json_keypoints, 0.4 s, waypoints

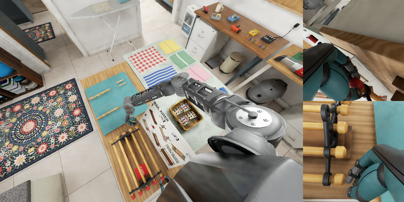R 412 -94 923, -59 -19 -78, 47 71 -53, 5, tips 15 37 124, 24 57 126, 6 57 125, -10 40 66. L 18 45 917, 95 -31 1, 28 86 43, 15, tips 15 -32 125, 24 -62 125, 7 -61 125, -10 -43 55. Base. Camera 200 -45 1733, 28 -31 -91, -74 -67 0
{"right": {"points": [482.3, -71.0, 1017.1, 405.8, -103.2, 929.6, 417.5, -85.4, 916.3], "thumb": [14.8, 36.8, 124.2], "index": [24.2, 56.7, 125.7], "middle": [6.4, 57.0, 125.4], "ring": [-9.9, 40.0, 66.2]}, "left": {"points": [-95.5, 82.7, 916.0, 23.3, 59.9, 924.3, 13.6, 30.2, 909.4], "thumb": [15.2, -32.1, 124.6], "index": [23.8, -62.4, 125.1], "middle": [6.7, -61.0, 124.8], "ring": [-9.9, -42.8, 55.4]}, "base": [0.0, 0.0, 0.000]}

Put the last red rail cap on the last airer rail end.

{"right": {"points": [482.5, -71.0, 1017.2, 405.9, -103.3, 929.7, 417.8, -85.4, 916.4], "thumb": [14.9, 36.8, 124.3], "index": [24.1, 56.9, 125.7], "middle": [6.3, 57.0, 124.9], "ring": [-9.9, 39.9, 66.7]}, "left": {"points": [-92.5, 83.8, 916.1, 24.3, 54.7, 921.1, 18.6, 37.5, 912.5], "thumb": [18.2, -52.1, 117.5], "index": [21.7, -49.9, 120.5], "middle": [6.4, -54.7, 122.5], "ring": [-9.9, -42.7, 55.6]}}
